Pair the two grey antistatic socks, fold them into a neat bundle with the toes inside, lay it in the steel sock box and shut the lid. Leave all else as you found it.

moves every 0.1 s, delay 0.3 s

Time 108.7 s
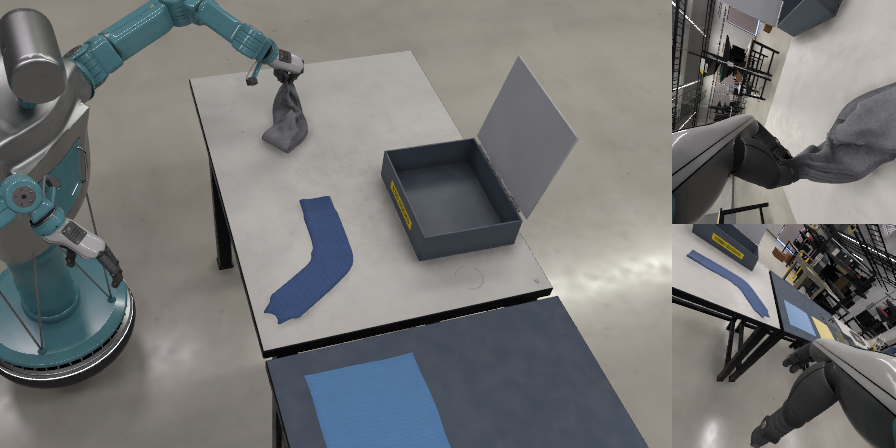C548 R400809485501600499594499465093t515493624i522601625m504601625e320780451 L492819661493588547401500485003t514465626i520449626m504445627e420781687

L501501484511504501500
L500502484510504501500
L500502484510504501500
L500503485510504500500
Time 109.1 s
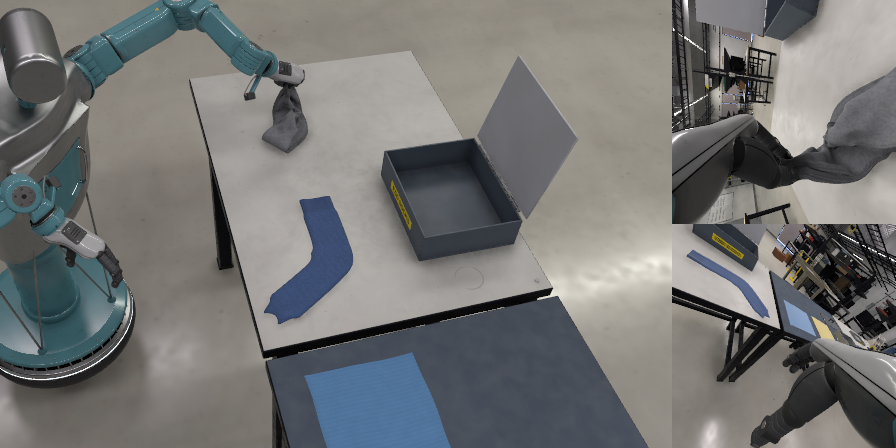C548 R400809485501600499594499465093t515493624i522601625m504601625e320780451 L493819656495579561400501491003t514465626i520448626m504445627e424780680

L500503485509504500500
L499504486509504500500
L499505486508504500500
L499507486507504500500
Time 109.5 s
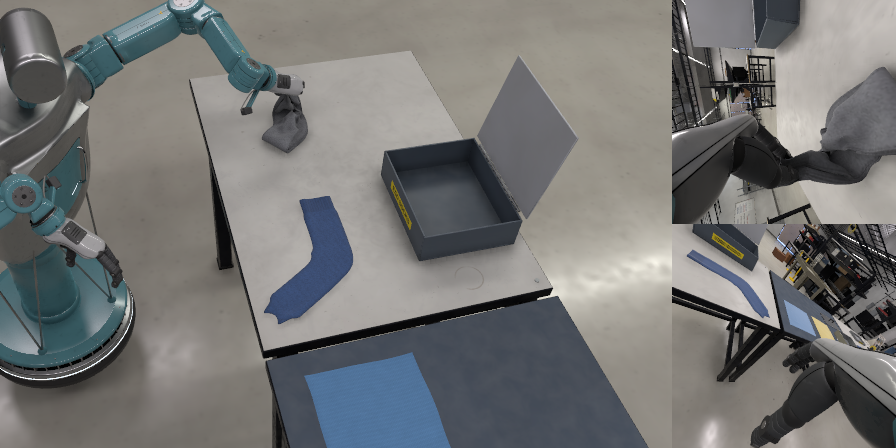C548 R400809485501600499594499465093t515493624i522601625m504601625e320780451 L493820650498569573400500497003t514465626i520448626m504445627e428778673

L499509487507504500500
L498510488507503500500
L498510488505503500500
L498510488503502500500
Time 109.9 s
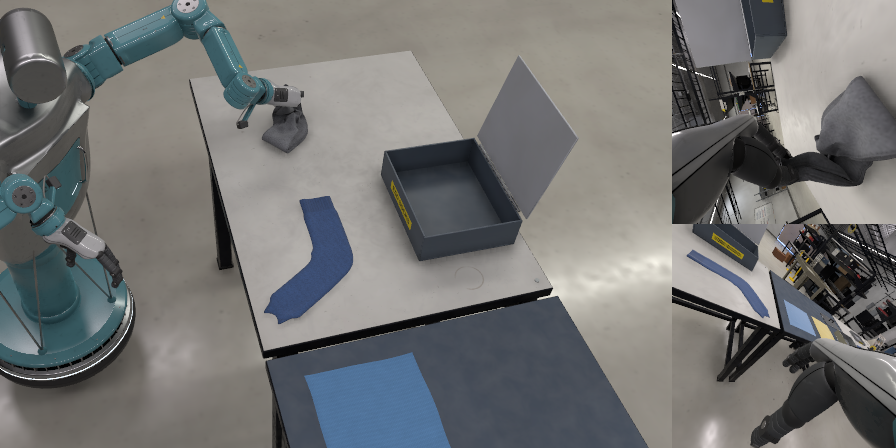C548 R400809485501600499594499465093t515493624i522601625m504601625e320780451 L493822644502560580400500503003t514465626i520448626m504445627e431778667

L499510489
L500510490
L500509492
L500506495
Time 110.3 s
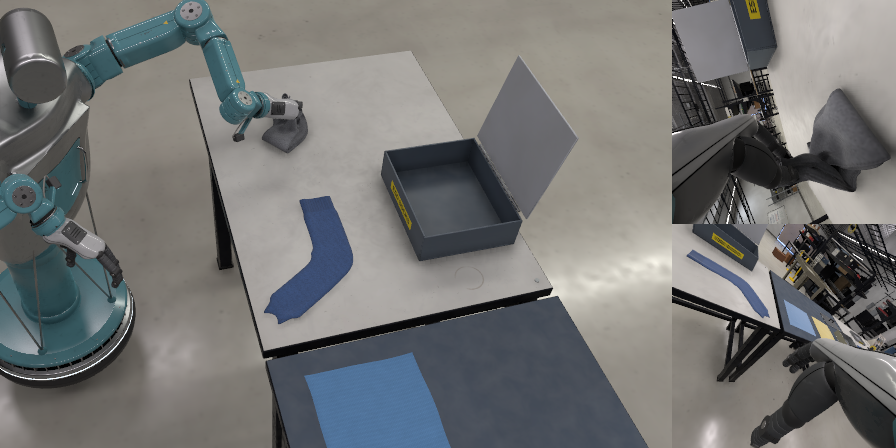C548 R400809485501600499594499465093t515493624i522601625m504601625e320780451 L493826639506553584400500507003t514464626i520448626m504445627e434779662

hold
hold
hold
L501500499500499500500
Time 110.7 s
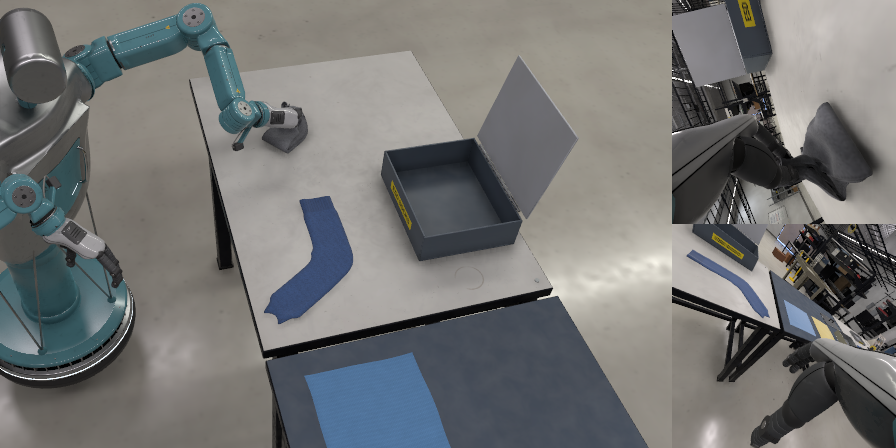C548 R400810485501600499594499465093t515493624i522601625m504601625e320780451 L493829636506553585400500507003t514464626i520448626m504445627e435780659

L502500498500498500500
L503500497500497500500
L504501497500497500500
L505502495500497500500
L506502494500496500500
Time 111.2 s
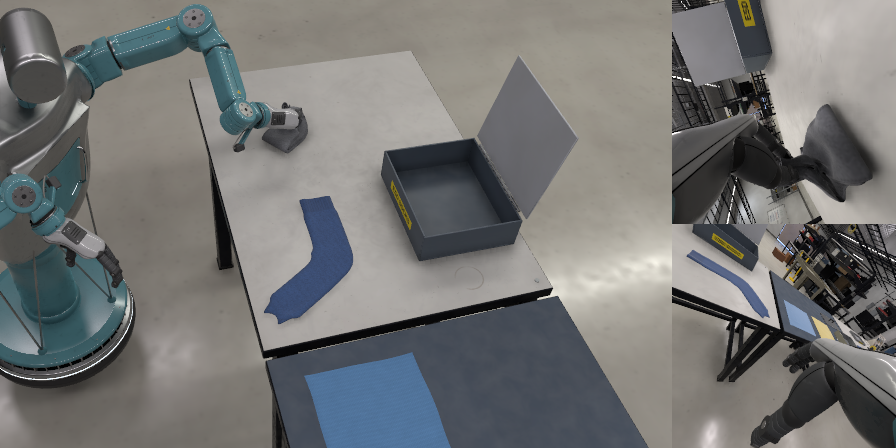C548 R400809485501600499594499465093t515493624i522601625m504601625e320780451 L493829635505553585400500505003t514464626i520448626m504445627e436780658

L506501494500496500500
L506501494500497500500e504507489
L506503494500497500500e504512492
L505505494500497499500e505516492
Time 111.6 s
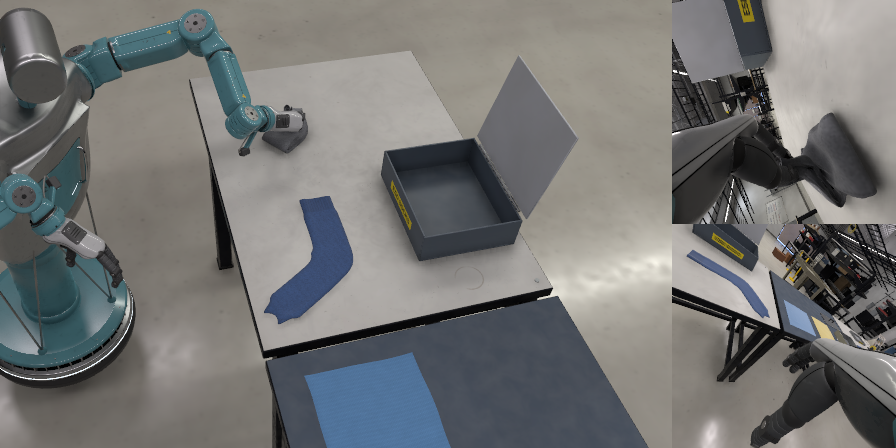C548 R400809485501600499594499465093t515493624i522601625m504601625e320780451 L495830633500553585400500500003t514464626i520448626m504445627e437781653

L504505495500497500500e504518495
L503503496500498500500e503519498
L501502499
hold
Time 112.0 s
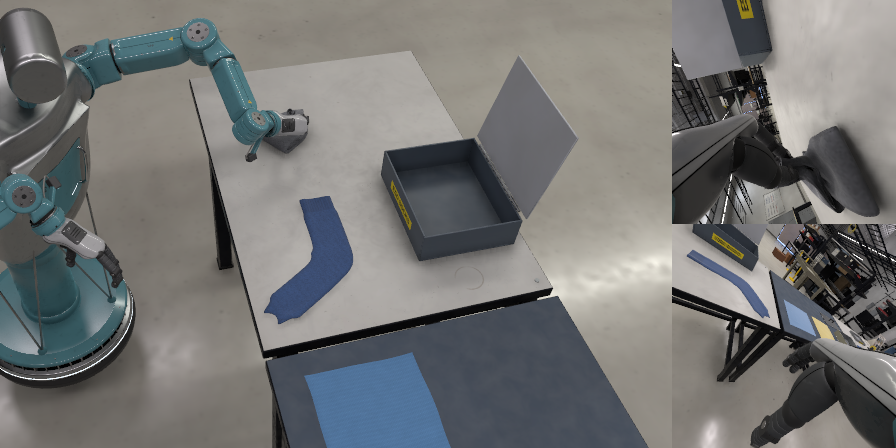C548 R400810485501600499594499465093t515493624i522601625m504601625e320780451 L497831631496553585400500495003t514465626i520448626m504445627e439785649

L500500500
hold
hold
L499501498499502500500
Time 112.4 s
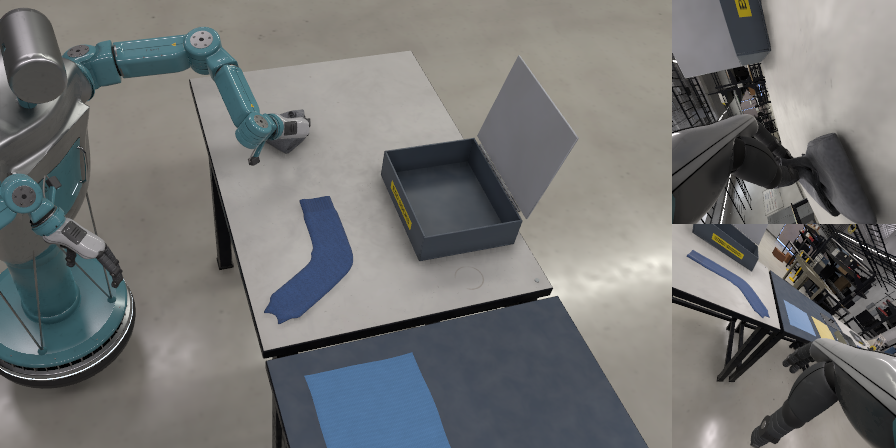C548 R400809485501600499594499465093t515493624i522601625m504601625e320780451 L498832630494553584400500493003t514465626i520448626m504445627e440790649

L497501497498503500500
L496501497498504500500e498493506
L497501497498505500500t502480493i500513495e498491505
L497501497498504500500t502484495i501509497m500505497
L498501498498503500500t501491498i501502499m500503498e498494504
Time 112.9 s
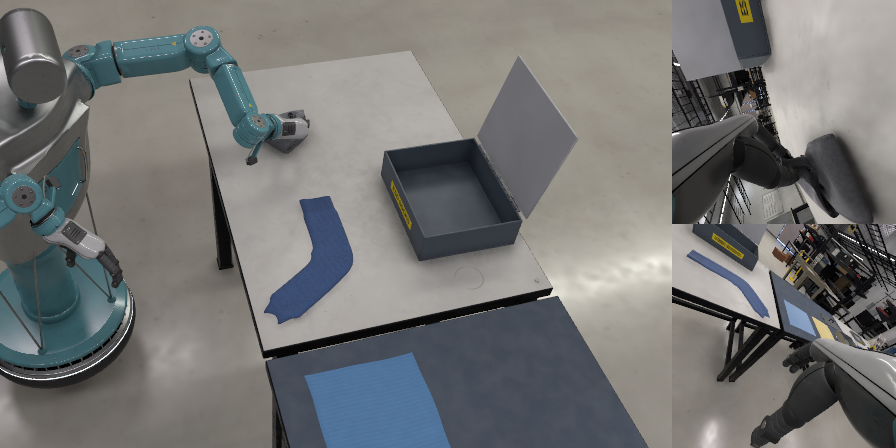C548 R400810485501600499594499465093t515493624i522601625m504601625e320780451 L497832629497555584400500496003t514465626i520448626m504445627e439790649

L498501498498503500500t500501499i500492500m500496499e498492503
L498501498498503500500t500496499i499496500m500501499e498492503
L497501497498503500500t500501498i500491498m500495498e498493503
L498500497498503500500t500498499i500496498m500500499e498493503
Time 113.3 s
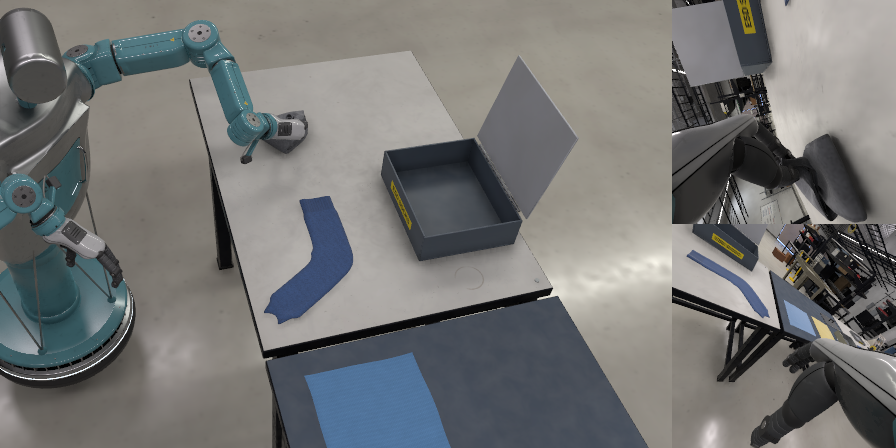C548 R400809485501600499594499465093t515493624i522601625m504601625e320780451 L496833628502557582400500502004t515465626i522448626m504445627e439787651

L497500497498504501500t500504498i500491497m500494498
L498500496497504501500t500503499i500497500
L498500495497503500500t500508499i500494501m500492500
L497500494497503500500t500506501i500497502m500495501
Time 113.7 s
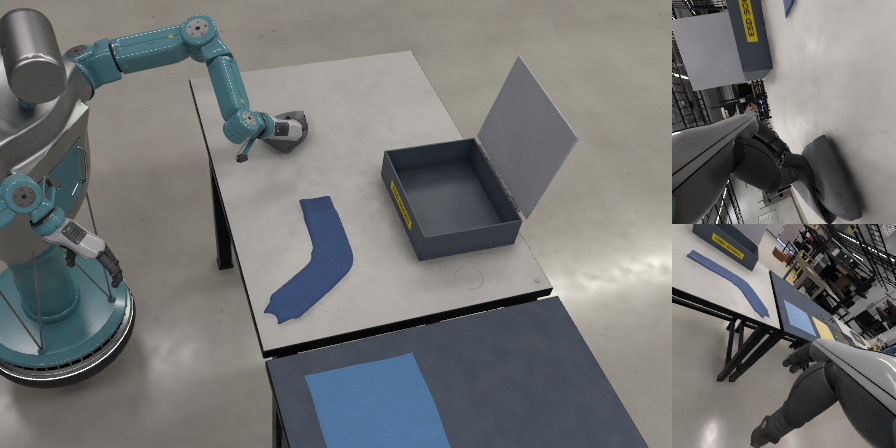C548 R400810485501600499594499465093t515493624i522601625m504601625e320780451 L495833627506559581400500507009t515465624i521441624m504441625e438784652

L497501493497503501500t500506501i500496501m500496501
L497501494497503501500t500504501i500497501m500497501
L497500494497503500500t500503500i500497500m500497500
L497499495497503500500
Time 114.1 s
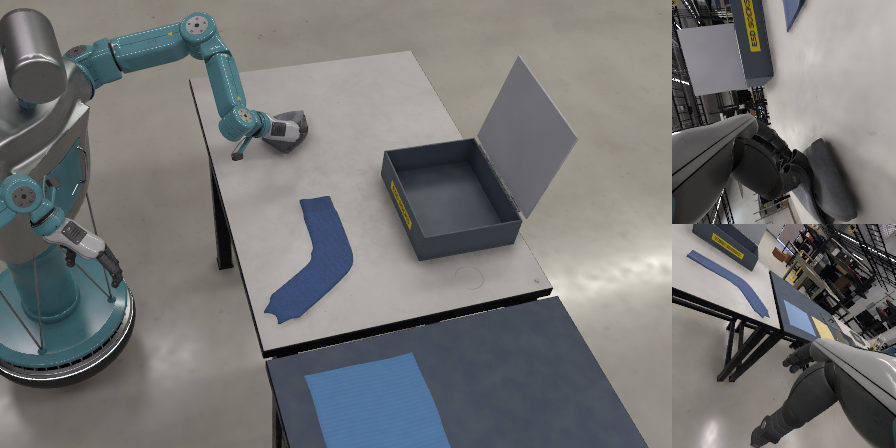C548 R400809485501600499594499465093t515493624i522601625m504601625e320780451 L494833624509562578401500512023t515471624i521434625m504434625e437783654

L497499495498503500500t500503500i500497500m500497500
L497500496498503501500i500498500
L498500496497503501500t500507500i500493500m500494500
L498499496497502501500t500503500i500498500m500498500
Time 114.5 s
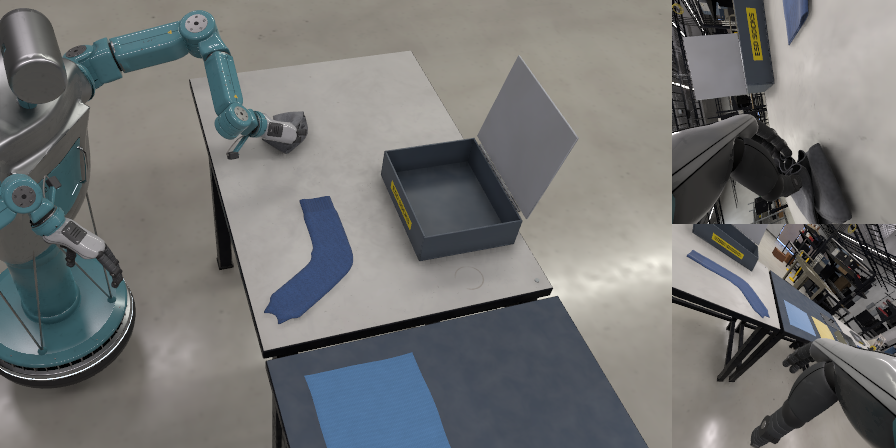C548 R400809485501600499594499465093t515493624i522601625m504601625e320780451 L493834622512565575401500516029t515475624i521431626m504431625e437783655

L498499497498502500500t500507500i500493500m500494500
L499499497498502500500t500502500i500499500m500498500
L499498498497501501500t501507500i500493500m500493500
L499498498498501501500t501510500i500490500m500490500
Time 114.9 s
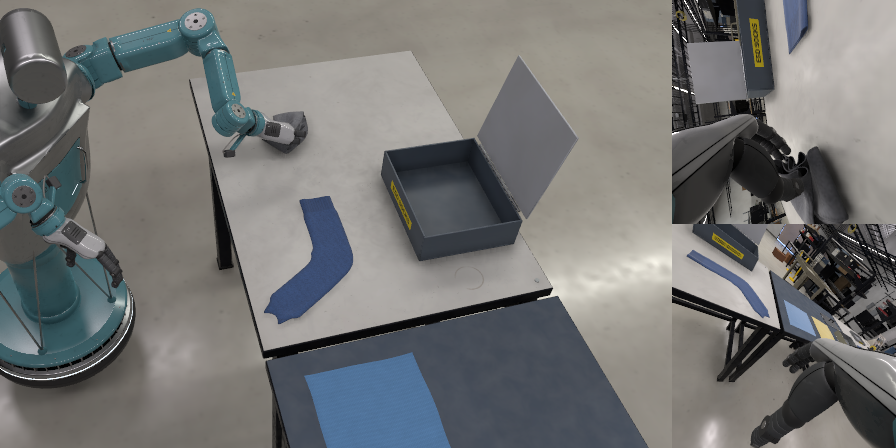C548 R400809485501600499594499465093t515493624i522601625m504601625e320780451 L492833620514568572402500520038t515480624i521426626m504426625e436783657

L499499499499501500500i500491500
Lt500506500
hold
hold
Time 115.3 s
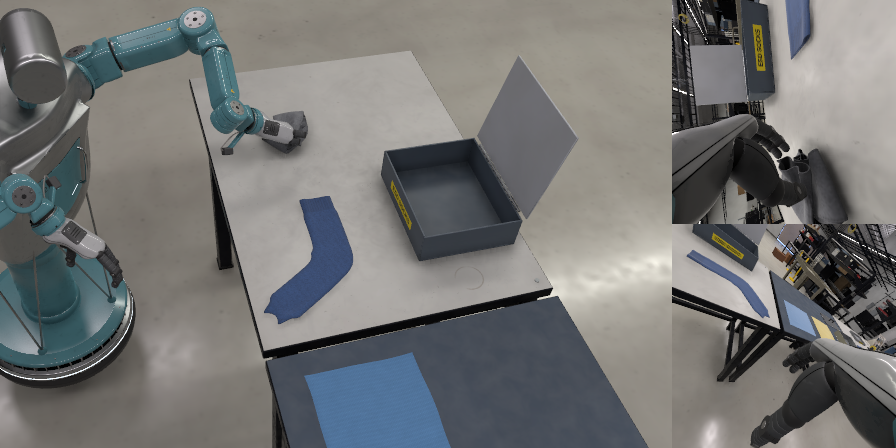C548 R400809485501600499594499465093t515493624i522601625m504601625e320780451 L492833619516570569402500522055t515488624i521418626m504418625e436782658

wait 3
L500498500498500501500t500502500i500498500m500498500
L501497501497500501500
L501495503496500501500t500505500i500495500m500496500
L500494504495499501500t500502500i500498500m500498500
